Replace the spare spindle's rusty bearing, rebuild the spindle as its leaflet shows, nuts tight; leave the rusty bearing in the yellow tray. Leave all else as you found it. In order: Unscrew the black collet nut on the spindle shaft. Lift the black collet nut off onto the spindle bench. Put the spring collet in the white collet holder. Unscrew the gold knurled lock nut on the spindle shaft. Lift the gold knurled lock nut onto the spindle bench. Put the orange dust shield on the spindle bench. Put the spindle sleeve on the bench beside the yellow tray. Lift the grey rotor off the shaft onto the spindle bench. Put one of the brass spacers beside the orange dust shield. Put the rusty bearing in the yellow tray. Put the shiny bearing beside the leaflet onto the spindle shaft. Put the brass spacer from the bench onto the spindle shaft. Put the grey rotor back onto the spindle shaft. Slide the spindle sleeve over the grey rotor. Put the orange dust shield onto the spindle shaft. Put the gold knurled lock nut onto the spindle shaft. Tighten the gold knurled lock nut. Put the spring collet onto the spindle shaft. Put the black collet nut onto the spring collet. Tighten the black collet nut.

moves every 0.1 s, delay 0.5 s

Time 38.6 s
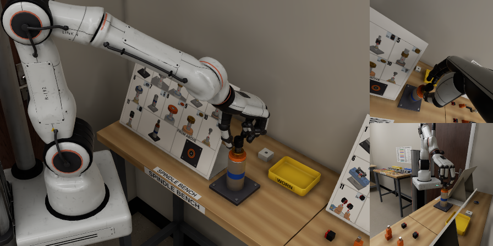C537 R539723530503600502582496557032t522539677i534592678m509593678r486557594l470556584e419616496

Rm500494500
Rt500504500i499495499m500498499
Rt501510498i499492498m500497498r500501497l501500497
Rt501516496i498490497m500494496r500500496
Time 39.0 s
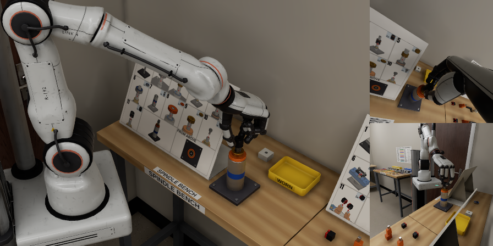C537 R538723530503600502582496557022t521543677i534586679m509587678r486557594l470556584e419616496

Rr500500496l501501496
Rt501511497i498492497m499495497r500500496l501501496
Rm499495498r500500496
Rr500501496l500501497
Rr500501496l500501497
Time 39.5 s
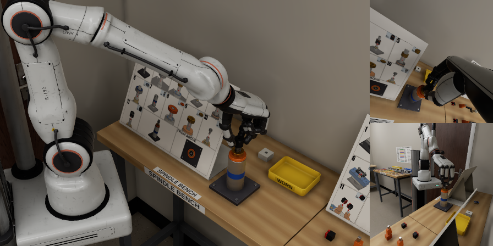C537 R539723530503600502582496557019t521543677i534583679m509584678r486557593l470556584e419616496

hold
Rr500501496l500501497
R500499499500499500500
R500499499500497500500r499501497l500501497
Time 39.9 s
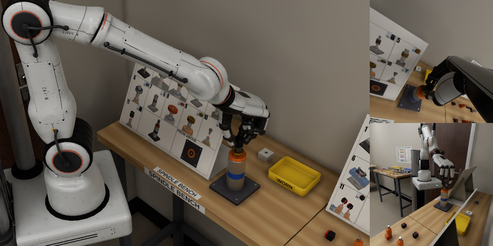C537 R539723530503600502582496557018t521544676i534583678m508584678r486557587l470557578e420616496

R500499499500494500500
R500499499500490500500t502512497r499502498
R500498499500488500500t501513496i498491497m500494497
R500498499500486500500t501515496i498490497m500494497r500502499
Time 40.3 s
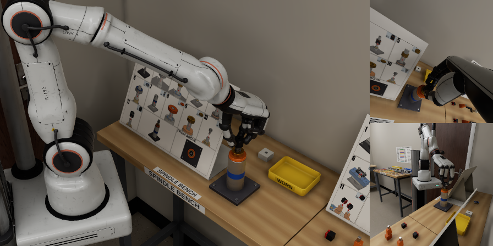C537 R539723530503600502582496557018t521544676i534583678m508584678r486558583l470558575e420616496

R500498499501485500500t500516496m500493497
R500497499501487500500
R500497499500490500500
R500495499500494500500
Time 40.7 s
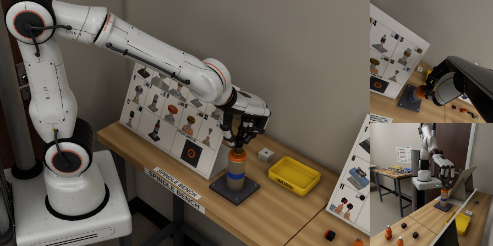C537 R539723530503600502575496566017t522544676i534583678m508583678r486559580l469559572e423616496

R500493499
R499499499
R499500500t499515495
hold
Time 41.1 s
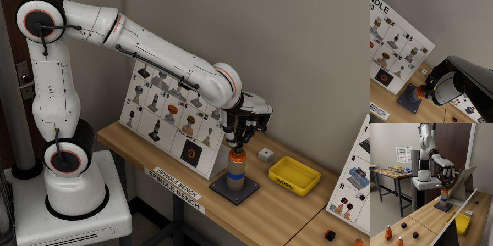C537 R539723530503600503560496580017t523545676i534583679m508583678r486561579l469559572e428616496

hold
hold
hold
Rt499514496m500494498
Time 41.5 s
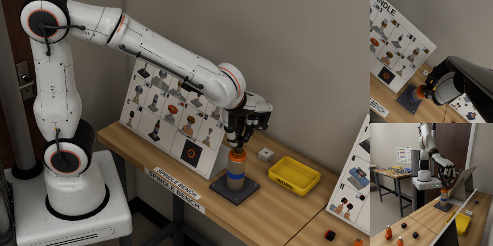C537 R539722530503600503557496582016t522545676i534583679m508583678r486561579l469559572e429616497

R500498500t498510497i499493497m500496498
R500496500
R500494500t499511497
Rt499513497i498493498m500495498
R499500499t500516495i498492497m500493497
R500501499t501516495
hold
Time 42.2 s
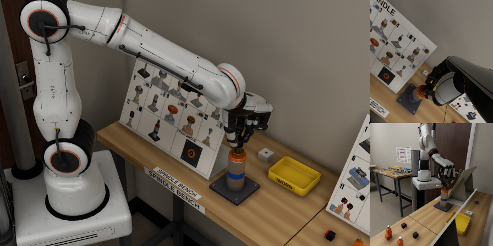C537 R539722530503600503558496582017t522544676i534582678m508583678r486561579l469559572e429616496

hold
hold
hold
R500500500500497500500
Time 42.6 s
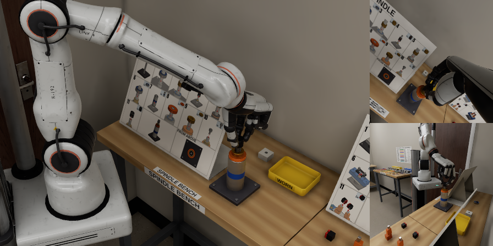C537 R538722530503600503558496582016t520545676i534582678m509583678r486561579l469559572e429616496

R500500499500493500500
R500500499500489500500
R500500499500485501500
R500500499500483501500
R500499499500481501500
R500499499500481500500
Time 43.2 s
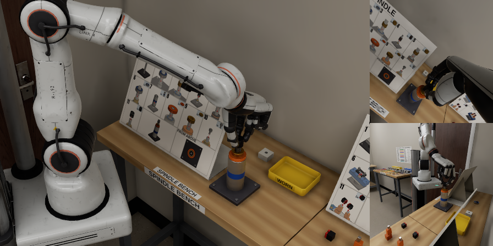C537 R539722530503600503555496584016t521545676i534581678m509583677r486561579l469559572e430616496

R500500499500481501500
R500500499500481501500
R500500499500481501500
R500500499500481501500
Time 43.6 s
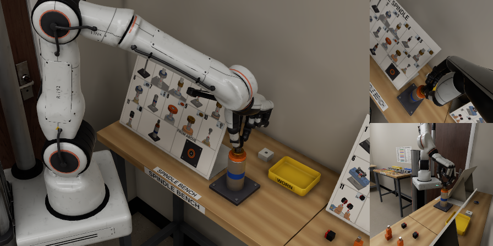C537 R539722530502600503535496594016t521545676i535582678m509583677r486561579l469559572e438616496

R500500499500481501500
R500500499500481501500
R500500500500482501500
R500500500500485501500t502515496
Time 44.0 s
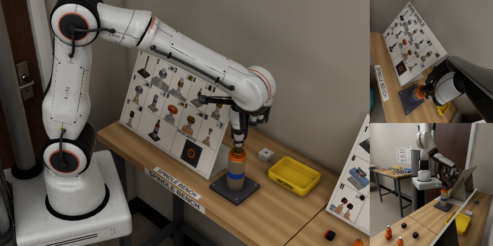C537 R539722530501600503506496600016t521545676i535582678m509583678r486561579l469559572e448618496

R500500499500487501500
R500500499500491500500
R500500499500495500500
hold
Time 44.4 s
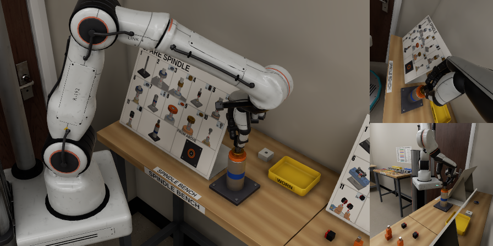C537 R539722530500600504478496598016t521545676i535582678m509583678r486561579l469559572e457620497

hold
hold
R499497500
R499495500
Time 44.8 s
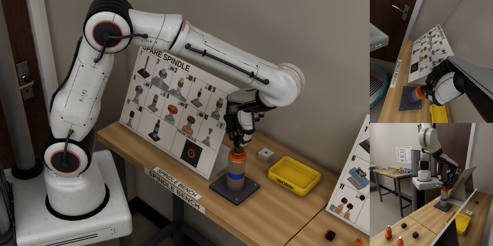C537 R539722530499600504462496593016t522545676i535582678m509583678r486561579l469559572e461622497

R499496499t500513497i498492498m500494498
R499498499t500510498i498493499m500495498
Ri498493498
hold
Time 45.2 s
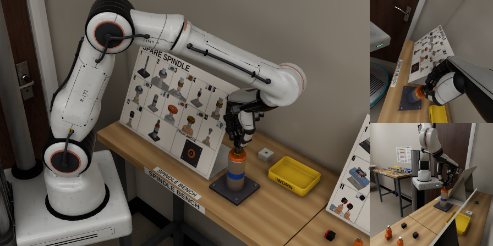C537 R539721530499600504462496592016t522545676i535582678m509583678r486561579l469559572e461622497

hold
R499492500
R500483499
R503480493500504500500t501511497i498494498
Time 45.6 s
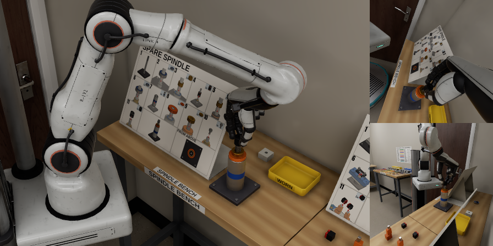C537 R539720530499600504462496592017t521545676i534582679m509583678r486561579l469559572e461622497

R507482485500509500500
R512491474500513500500t501513497i498493498
R517501466500516500500t501514495i498492497m500494497
R520511462500517500500t501516495i498491497m500493497
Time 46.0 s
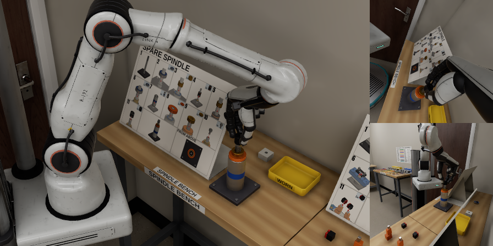C537 R539717530499600504461496592017t521544676i534582678m509583678r486561579l469559572e460621497

R519518463500517500500
R518524465499518500500
R516529467499518499500
R514533471499518498500
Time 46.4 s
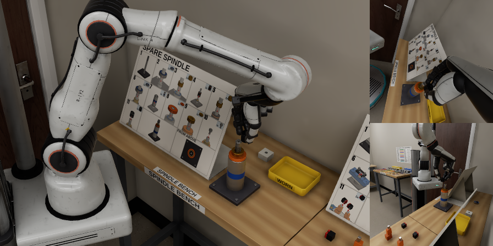C537 R543713522499600504476496597017t521545676i534582678m509583678r486561579l469559572e458621495

R512537474499518498500
R510538479499518498500
R508542482499518499500
R506543487499517498500
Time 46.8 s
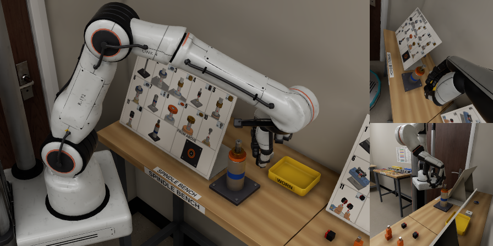C537 R554723505499600504506496600016t521545676i534582678m509583678r486561579l469559572e464623489

R504544491499517498500
R501538494499515498500
R500531497499513498500
R499521499499509498500
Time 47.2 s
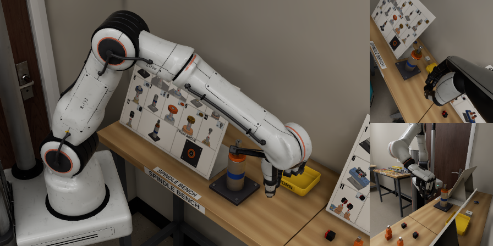C537 R559738496500600504530496595016t521545676i534582678m509583678r486561579l469559572e467625486

R498513500499505499500
R498505501499502499500
R499501501
hold
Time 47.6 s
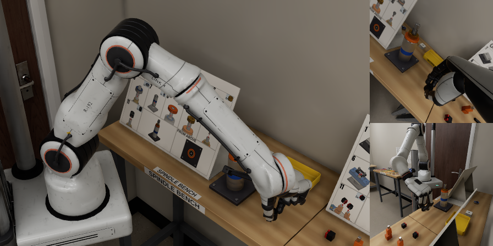C537 R561756492501600504552496586016t521545676i534582678m509583678r486561579l469559572e472628483

hold
hold
hold
hold
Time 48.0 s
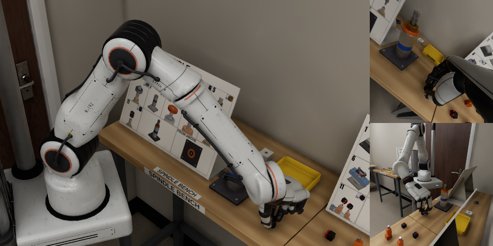C537 R561761492502600503558496582016t521545676i534582678m509583678r486561579l469559572e473629482

R499498501
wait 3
R499504500
R499508501t501512497i499493498m500495498
R499506501t500504499i499498499m500498499
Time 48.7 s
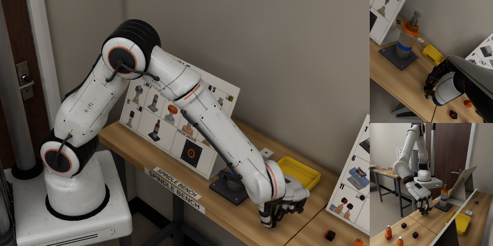C537 R561761492502600503558496582016t521545676i534582678m509583678r486561579l469559572e473629482

Rt500499500i500501500m500501500
R499500500t500499500i500502500
Rt500498500i500502500m500502500
Rt500498500i500502500m500503500
Rt500495500i499507500m500508500r500499502l500499502
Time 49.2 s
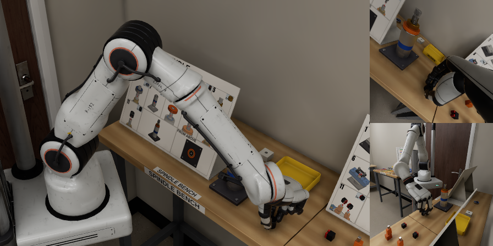C537 R561763492502600503558496582016t521545676i534582678m509583678r486561579l469559572e474629482

Rt500492500i499514499m500511500r500496504
Rt500494500i500511500r500498508l501497507
Rt500498500i500505500r500499506l501499504
Rr500500504l501498508
Rr500500503
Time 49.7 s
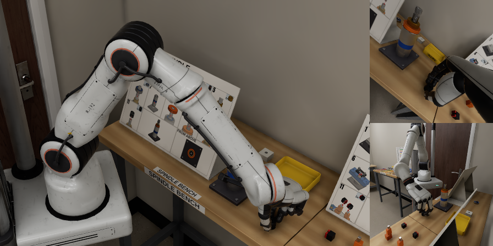C537 R561764492502600503557496582023t521541676i534585678m509587678r486561579l469559572e474630482

Rr500500503l501499505
Rr500500503
Rr500500503
R499498500r500500503
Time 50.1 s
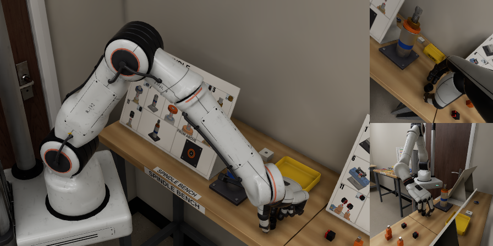C537 R561764492502600503558496582040t521535676i534597678m509597678r486558587l469557578e474630482

R499492500
R499483500t500502500i500497500m500497500
R498469502t500504500i500496500m500496500
R497457504
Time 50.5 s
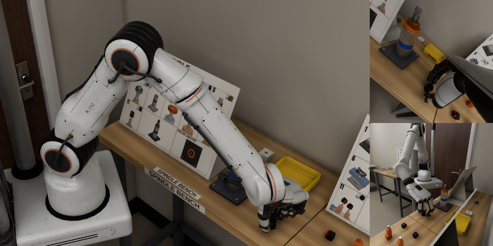C537 R561764492502600503558496582040t521536676i534597678m509597678r486557591l470555584e474630482

R494451509t500501500m500499500
R491452514t501504499i500497499m500498499r500500498l500500498
R488454520t500499500i500499500m500499500r500500501l500500501
R486457525t500503500i500498500m500498500r500500499l500500499
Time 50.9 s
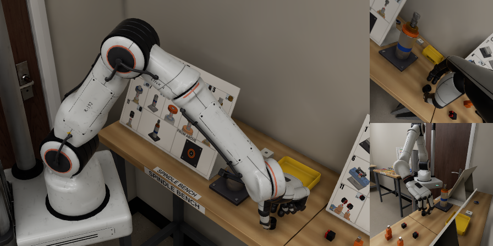C537 R561756492502600503558496582035t521537676i534594678m509594678r486557593l470555584e470627484

R483461530t501507499i499497499m500496499r500500496l501501497
R480466535t500500501i500501500m500501500r500500501l501500500
R478473538
R477479540
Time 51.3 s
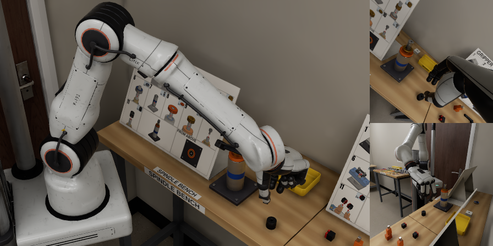C537 R557736498503600503558496582029t521541676i534591678m509592677r486557592l470555584e455620489

R477486541l500500501
R478495538i500501500
R483506528
R490514517
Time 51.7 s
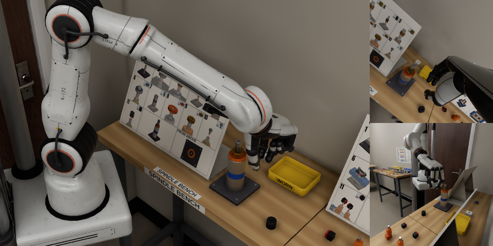C537 R550722510503600503558496582026t522543676i533591677m509591677r486557592l470556583e443617494

R496516507501500500500
R498514502
R499508499
hold
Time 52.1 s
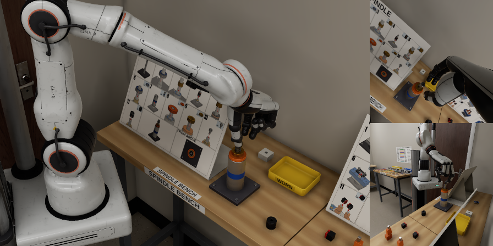C537 R540719528502600502558497582031t521540677i534593678m509593678r486557594l470555585e428616497

hold
Rt500504500i500498500m500498500
Rt500506500i500496500m500496500
Rt500506500i500496500m500496500
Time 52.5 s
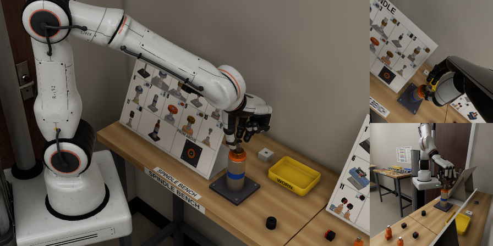C537 R538725530502600503558496582031t521540677i534593678m509593678r486557594l470555585e430616496

Rt500505500i500496500m500496500
Rt500505500i500496500m500496500
Rt500505499i500496500m500496500
Rt500500499i500496500m500496500
Ri500495500m500496500
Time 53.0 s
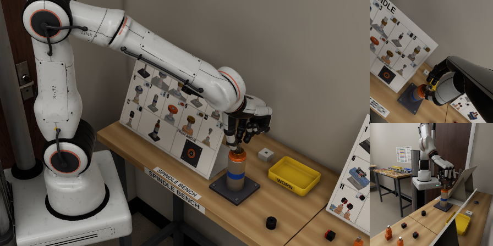C537 R538725530502600503558496582024t521545677i534590678m509590678r486557594l470555585e430616497

Rt500499500i500495500m500496500
Rt500499500i500495500m500496500
Ri500495500m500495500
Ri500495500m500501500
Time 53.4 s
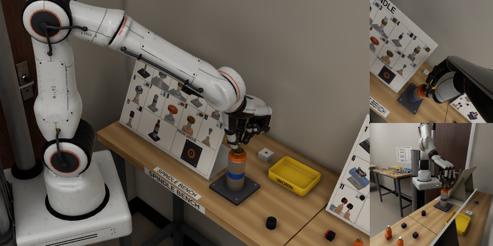C537 R538724530502600503558496582015t522549677i534585678m509585678r486557594l470555585e430616496

Rt500502500i500499500m500500499
Rt500507499i499498499m500497499r500500498l500500498
Rt501510497i499497498m500495498r500500496l501500496
Rr500500496l501501496
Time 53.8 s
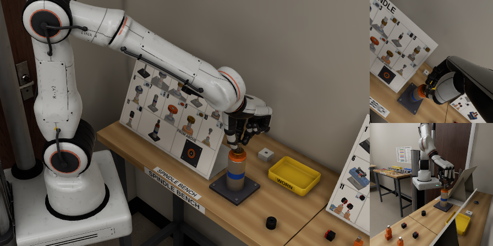C537 R539724530502600503558496582012t521547677i534580678m509580678r486557594l470555585e430616496

Rt500509498i499495499m500495499r500500496l501501496
Ri499495499r500500496l501501496
Ri499495498m500495498r500500496
Rr499501496l500501497
